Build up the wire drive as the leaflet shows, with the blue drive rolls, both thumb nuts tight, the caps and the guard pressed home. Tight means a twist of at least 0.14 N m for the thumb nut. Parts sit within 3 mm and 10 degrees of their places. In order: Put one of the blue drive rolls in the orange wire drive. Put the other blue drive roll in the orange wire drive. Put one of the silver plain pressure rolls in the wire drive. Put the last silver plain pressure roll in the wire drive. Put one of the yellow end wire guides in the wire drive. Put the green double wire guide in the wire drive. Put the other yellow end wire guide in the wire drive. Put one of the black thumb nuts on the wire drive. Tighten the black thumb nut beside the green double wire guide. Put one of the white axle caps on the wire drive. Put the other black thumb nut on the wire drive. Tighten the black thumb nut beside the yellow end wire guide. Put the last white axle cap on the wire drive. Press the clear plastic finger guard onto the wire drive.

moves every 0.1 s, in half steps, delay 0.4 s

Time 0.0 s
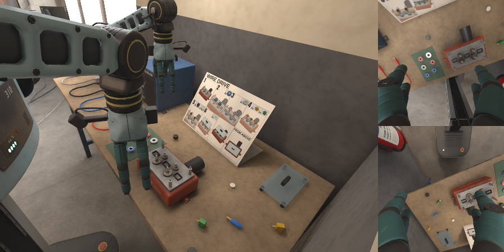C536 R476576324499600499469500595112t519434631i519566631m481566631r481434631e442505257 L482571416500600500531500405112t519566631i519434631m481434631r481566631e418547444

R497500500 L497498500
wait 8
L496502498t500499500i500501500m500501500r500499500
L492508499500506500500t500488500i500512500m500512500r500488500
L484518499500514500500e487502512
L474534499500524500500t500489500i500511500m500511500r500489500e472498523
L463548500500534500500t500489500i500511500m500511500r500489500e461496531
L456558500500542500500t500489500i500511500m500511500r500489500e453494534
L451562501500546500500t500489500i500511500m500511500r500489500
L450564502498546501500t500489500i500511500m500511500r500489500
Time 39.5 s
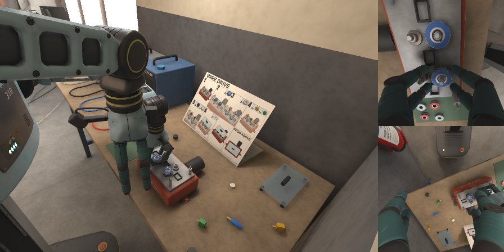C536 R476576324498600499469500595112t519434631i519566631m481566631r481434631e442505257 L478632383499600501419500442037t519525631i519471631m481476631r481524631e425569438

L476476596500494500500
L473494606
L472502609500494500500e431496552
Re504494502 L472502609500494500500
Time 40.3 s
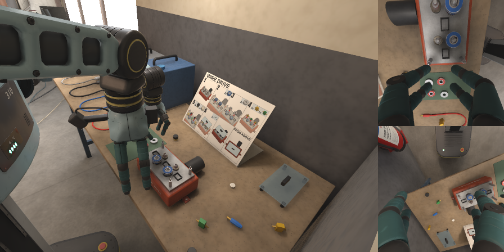C536 R476576324499600500469500595112t519434631i519566631m481566631r481434631e442505256 L473617403500600501421500439034t519525631i519475631m481476631r481524631e413563450

L477538588500494500500
L480566561e467512512
L487590537
L492604516
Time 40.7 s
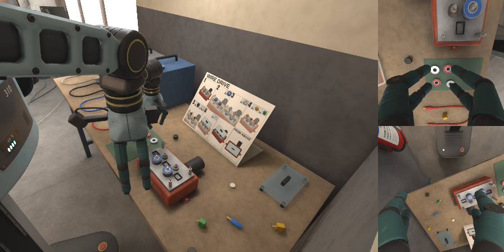C536 R476576324499600500469500595112t519434631i519566631m481566631r481434631e442504257 L470617420500600500423500436034t519525631i519475631m481476631r481524631e402562456

L494606502
L496594498
L495580496
L498560497
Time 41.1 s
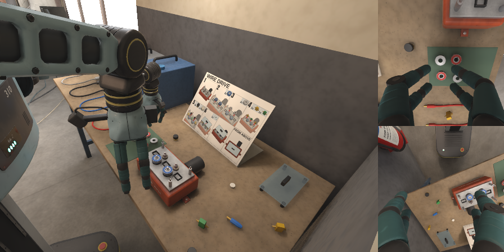C536 R476576324499600499469500595112t519434631i519566631m481566631r481434631e442504257 L467629433500600500424499434034t519525631i519475631m481476631r481524631e395566459

L498544497
hold
hold
L499502498
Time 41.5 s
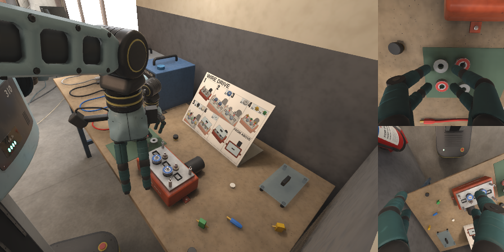C536 R476576324499600499469500595112t519434631i519566631m481566631r481434631e442504257 L466642433499600500425499434034t519525631i519475631m481476631r481524631e396569458

hold
hold
hold
hold
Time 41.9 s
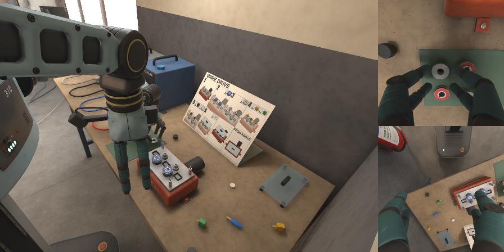C536 R476576324499600499469500595112t519434631i519566631m481566631r481434631e442504257 L466648433500600500424500434034t519525631i519475631m481476631r481524631e397572457

L500498497
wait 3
L499502498
L499506498
L499512498
L502514499
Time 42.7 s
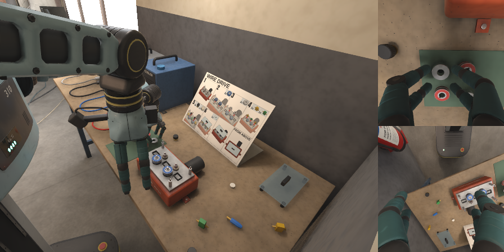C536 R476576324499600499469500595112t519434631i519566631m481566631r481434631e442504257 L466648433500600500424500434034t519525631i519475631m481476631r481524631e397572457

L500518497
L498518497
L496516498
L497514500
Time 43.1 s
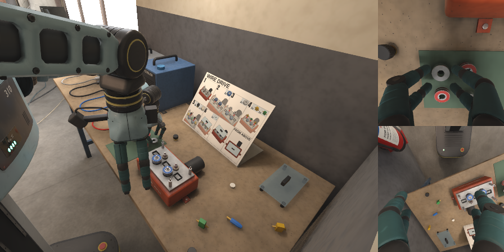C536 R476576324499600499469500595112t519434631i519566631m481566631r481434631e442504257 L467650433500600500424500434034t519525631i519475631m481476631r481524631e397572457

L499510498
L500508497
hold
hold
